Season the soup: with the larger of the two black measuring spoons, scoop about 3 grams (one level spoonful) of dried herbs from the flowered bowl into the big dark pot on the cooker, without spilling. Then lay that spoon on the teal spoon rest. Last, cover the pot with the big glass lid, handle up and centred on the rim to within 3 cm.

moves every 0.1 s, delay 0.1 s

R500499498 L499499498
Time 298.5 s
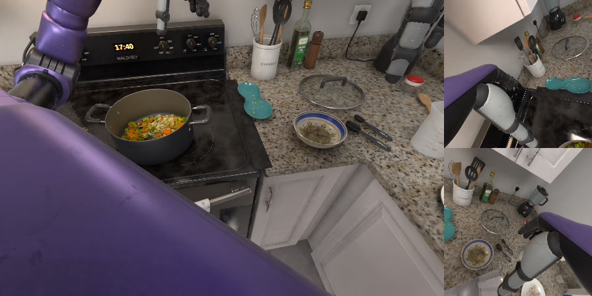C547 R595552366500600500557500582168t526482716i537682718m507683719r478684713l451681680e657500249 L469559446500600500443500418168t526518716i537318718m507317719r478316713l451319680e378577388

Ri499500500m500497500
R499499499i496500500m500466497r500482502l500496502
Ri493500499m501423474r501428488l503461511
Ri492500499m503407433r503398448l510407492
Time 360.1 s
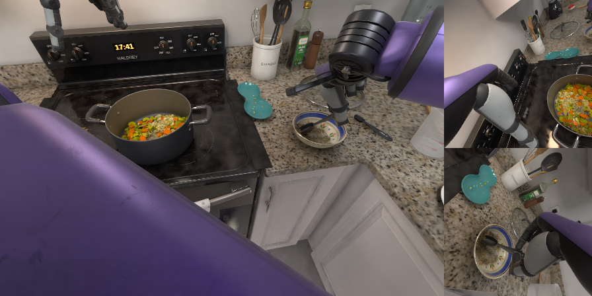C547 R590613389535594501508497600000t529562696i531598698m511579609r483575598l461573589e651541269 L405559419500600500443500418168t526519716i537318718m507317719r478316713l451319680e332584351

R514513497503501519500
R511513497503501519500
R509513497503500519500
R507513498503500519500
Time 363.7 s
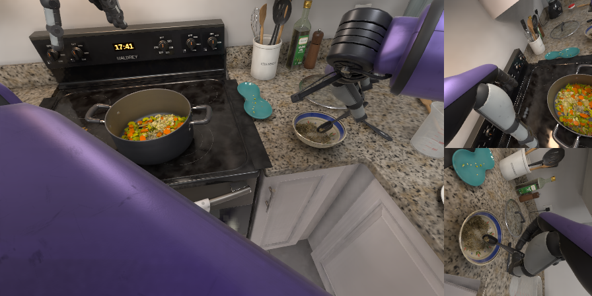C547 R600604386562578496508498600000t530562696i531598698m511579609r483575598l461573589e642529274 L405559419499600500443500418168t526519716i537318718m507317719r478316713l451319680e332584352

R486507501498499484500
R482506501499499490500e473511519
R480502501e485522513
R481500501500499502500e493528509
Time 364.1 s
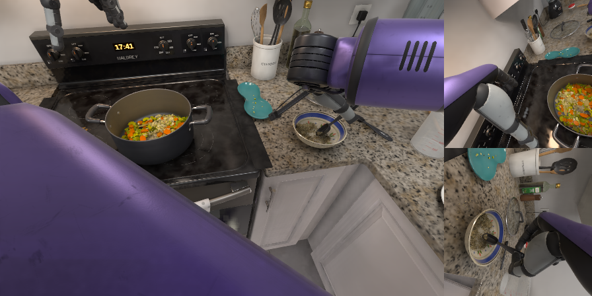C547 R594606387573568495508499600000t531562696i531598698m511579609r483575598l461573589e630531282 L405559419500600500443500418168t526519716i537318718m507317719r478316713l451319680e332584351

R483501501500499504500
R486503501501500509500e504510499
R490503500503500514500e515509493
R497503498503500517500
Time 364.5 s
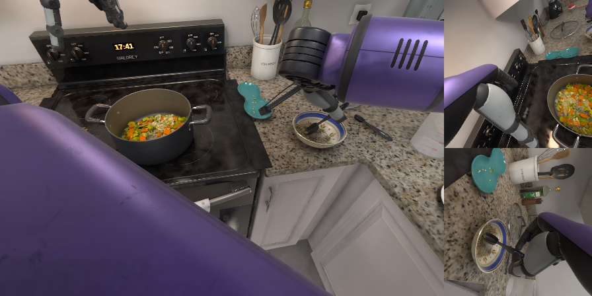C547 R587607388564576496508498600000t531562696i531598698m511579609r483575598l461573589e632534282 L405559419500600500443500418168t526519716i537318718m507317719r478316713l451319680e332584351

R502505498503499519500
R507507499503499520500
R511510497502500519500
R513513496502501519500
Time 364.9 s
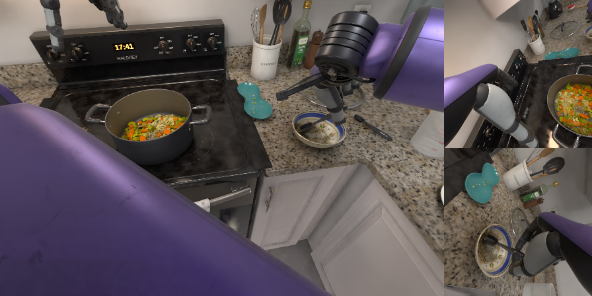C547 R588611388541591499508497600000t530562696i531598698m511579609r483575598l461573589e647541273 L405559419500600500443500418168t526519716i537318718m507317719r478316713l451319680e332584352

R514513496503501520500
R514513497503500519500
R512514497503500519500
R509513497503501519500
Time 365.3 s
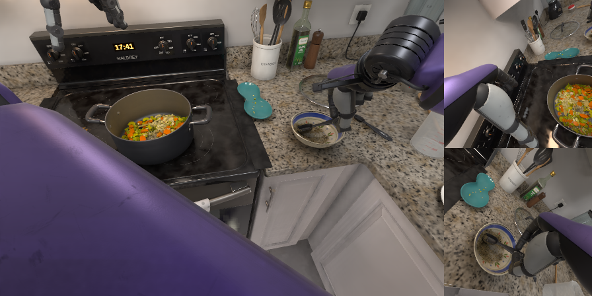C547 R592618388514599503509496600000t530562696i531598698m511579609r483575598l461573589e661553260 L405559419500600500443500418168t526519716i537318718m507317719r478316713l451319680e332584352

R506512498503501519500e519539475
R503510498503501518500
R501508498503501516500
R501505499503501515500
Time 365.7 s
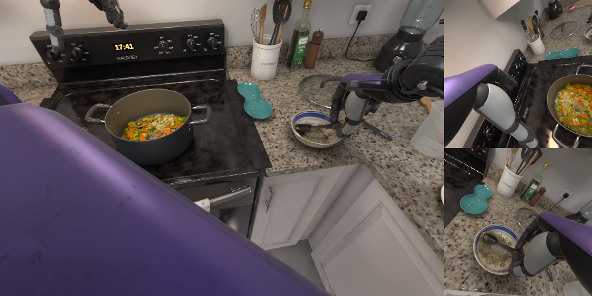C547 R592623387488599506510495599000t530562696i531598698m511579609r483575598l461573589e669566250 L405559419500600500443500418168t526519716i537318718m507317719r478316713l451319680e332584351

R502502499503501515500
R508497501503500515500
R513493502503500515500
R511494501502501510500
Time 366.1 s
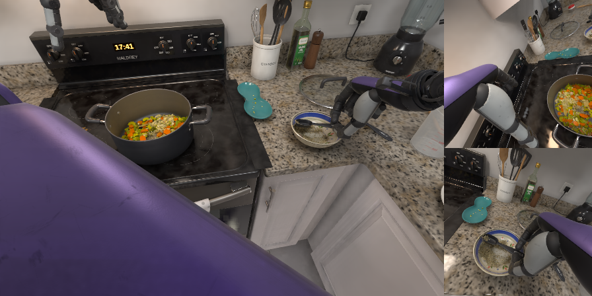C547 R594622388467594509511495599000t530562696i531598698m511579609r483575598l461573589e673574241 L405559419500600500443500418168t526519716i537318718m507317719r478316713l451319680e332584351

hold
hold
hold
R500499499
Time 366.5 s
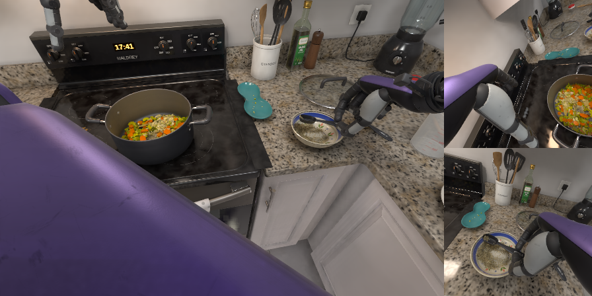C547 R594621389464593510512494599000t530562696i531598698m511579609r483575598l461573589e674575239 L405559419500600500443500418168t526519716i537318718m507317719r478316713l451319680e332584352

hold
hold
R480483498
R461468497500499501500
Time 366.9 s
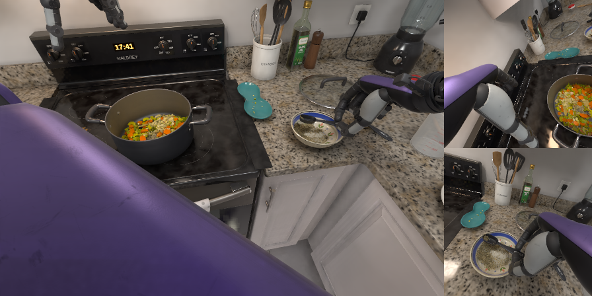C547 R591619388463592510512494599000t530562696i531598698m511579609r483575598l461573589e673575240 L405559419500600500443500418168t526519716i537318718m507317719r478316713l451319680e332584352

R450464497
R449469498500499499500
R447477498t500506498i501494497
R445481498
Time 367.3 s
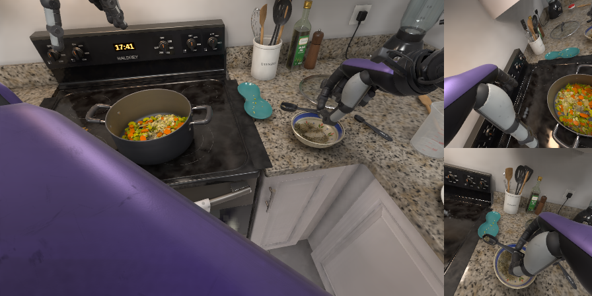C547 R570606388463592510512494599000t530562696i531598698m511579609r483575598l461573589e667568251 L405559419500600500443500418168t526519716i537318718m507317719r478316713l451319680e332584352

R442483497500498501500
R442484497
R444486497500499500500
R443486497
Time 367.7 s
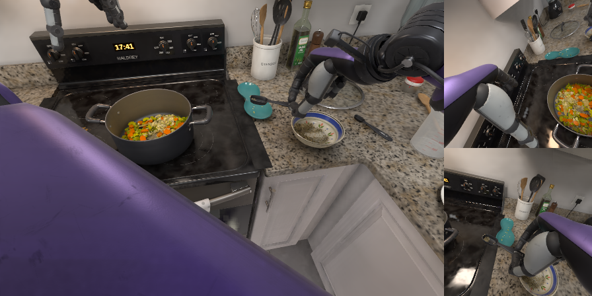C547 R545600387462592510511494599000t530562696i531598698m511579609r483575598l461573589e656563264 L405559419499600500443500418168t526519716i537318718m507317719r478316713l451319680e332584352

R442486496e467499529
R443489494499500501500e467499527
R443492493498501501500e466497526
R443493492498501502500e464497525
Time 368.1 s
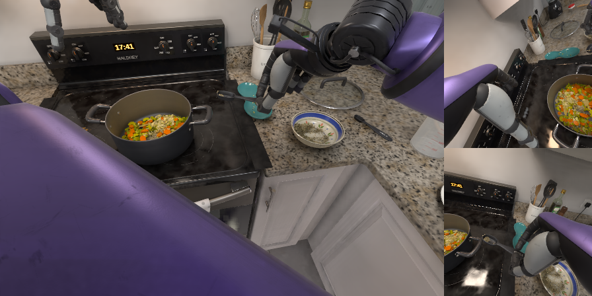C547 R520595385462592508512497599000t530562696i531598698m511579609r483575598l461573589e641559277 L405559419499600500443500418168t526519716i537318718m507317719r478316713l451319680e332584352

R443494491497502502500e464495523
R445494490496502502500e468475520
R448495489494504503500e471454516
R452495489491506504500e470448513
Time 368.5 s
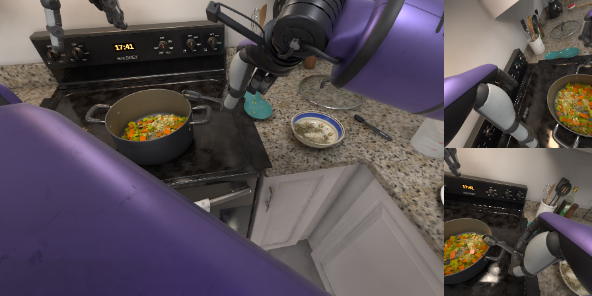C547 R496594381459591502517505598000t530562696i531598698m511579609r483575598l461573589e625546286 L405559419499600500443500418168t526519716i537318718m507317719r478316713l451319680e332584351

R457495488488507506500e469448509
R462497487486508507500e470454506
R468494489486509508500e474461503
R473496488486510508500e479482504
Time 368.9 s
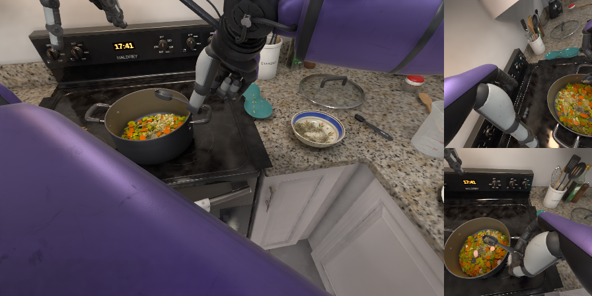C547 R478593375450586488527529592000t530562696i531598698m511579609r483575598l461573589e610523289 L405559419499600500443500418168t526519716i537318718m507317719r478316713l451319680e332584352

R480498488487511508500
R484499490487511508500e491504504
R487499489487511508500e493498502
R487497489487511508500e497505502
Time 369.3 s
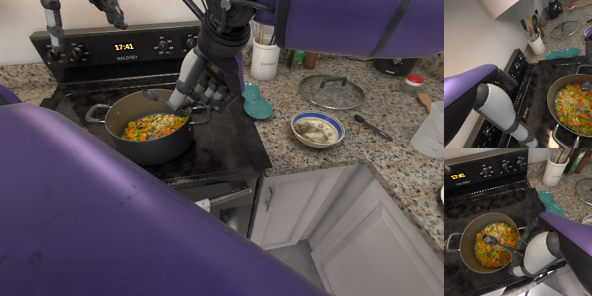C547 R469592369437575481538551577000t530562696i531598698m511579609r483575598l461573589e604520291 L405559419500600500443500418168t526519716i537318718m507317719r478316713l451319680e332584351

R488497490487511508500
R489498491486511508500
R488498491486510509500
R488498490486510509500e501514503
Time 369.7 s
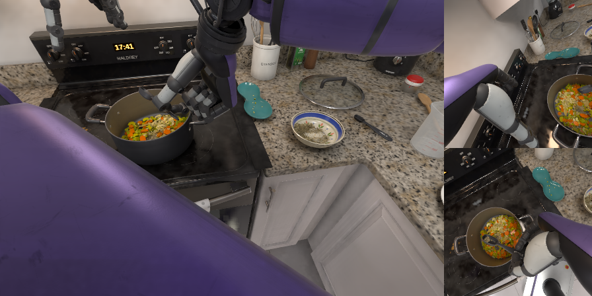C547 R463591365425562479542571557000t530562696i531598698m511579609r483575598l461573589e603524292 L405559419500600500443500418168t526519716i537318718m507317719r478316713l451319680e332584351

R489497491486510509500e501505501
R489496493487510510500
R490496494487509510500
R491497494486509510500
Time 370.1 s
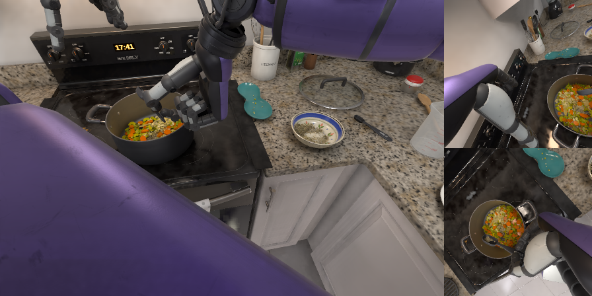C547 R457589362413546481538586533000t530562696i531598698m511579609r483575598l461573589e604527292 L405559419500600500443500418168t526519716i537318718m507317719r478316713l451319680e332584352

R490496495486508511500
R489496494487507512500
R491496495487507512500e508523501
R492495497486507512500e507519500
